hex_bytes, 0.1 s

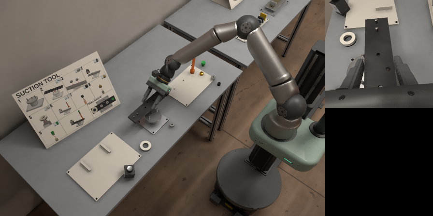R -50 1139 858, -50 63 -59, -76 0 65, 52. Base. Camera 1249, 1 81 59, 100 -1 0

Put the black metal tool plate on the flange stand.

80879E82A8008008009F1800800800
